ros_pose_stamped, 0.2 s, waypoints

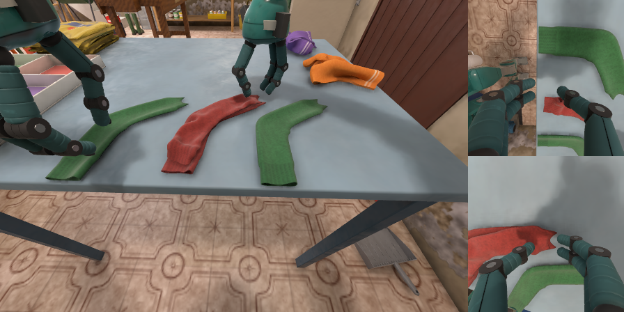R 547 -53 35, -2 4 -100, 50 -87 -5, 35, tips 0 -27 145, 12 25 147, -12 25 146. L 342 174 87, 0 1 -100, 100 -4 0, 34, tips 0 26 146, 12 -25 147, -12 -25 147. Base. Head 0 49. Camera 186 0 215, 66 0 -75, 0 -100 0
right_pose: {position: {x: 0.5468, y: -0.0531, z: 0.0351}, orientation: {x: -0.966, y: -0.259, z: 0.006, w: 0.022}}
right_gripper: {position: 0.0349}
right_thumb: {thumb_x: 0.0000, thumb_y: -0.0267, thumb_z: 0.1452}
right_index: {index_x: 0.0115, index_y: 0.0254, index_z: 0.1467}
right_middle: {middle_x: -0.0115, middle_y: 0.0253, middle_z: 0.1464}
left_pose: {position: {x: 0.3419, y: 0.1744, z: 0.0874}, orientation: {x: -0.720, y: -0.693, z: -0.001, w: 0.003}}
left_gripper: {position: 0.0340}
left_thumb: {thumb_x: 0.0000, thumb_y: 0.0262, thumb_z: 0.1456}
left_index: {index_x: 0.0115, index_y: -0.0248, index_z: 0.1469}
left_middle: {middle_x: -0.0115, middle_y: -0.0250, middle_z: 0.1467}
base: {forward: 0.0000, left: 0.0000, turn_left: 0.000}
head: {pan: -0.002, tilt: 0.852}

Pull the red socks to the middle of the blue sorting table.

right_pose: {position: {x: 0.5480, y: -0.0559, z: 0.0307}, orientation: {x: -0.966, y: -0.259, z: 0.006, w: 0.022}}
right_gripper: {position: 0.0355}
right_thumb: {thumb_x: 0.0000, thumb_y: -0.0260, thumb_z: 0.1456}
right_index: {index_x: 0.0115, index_y: 0.0261, index_z: 0.1467}
right_middle: {middle_x: -0.0115, middle_y: 0.0255, middle_z: 0.1464}
left_pose: {position: {x: 0.3419, y: 0.1744, z: 0.0872}, orientation: {x: -0.721, y: -0.693, z: -0.001, w: 0.003}}
left_gripper: {position: 0.0341}
left_thumb: {thumb_x: 0.0000, thumb_y: 0.0258, thumb_z: 0.1457}
left_index: {index_x: 0.0115, index_y: -0.0247, index_z: 0.1470}
left_middle: {middle_x: -0.0115, middle_y: -0.0249, middle_z: 0.1470}
base: {forward: 0.0000, left: 0.0001, turn_left: 0.000}
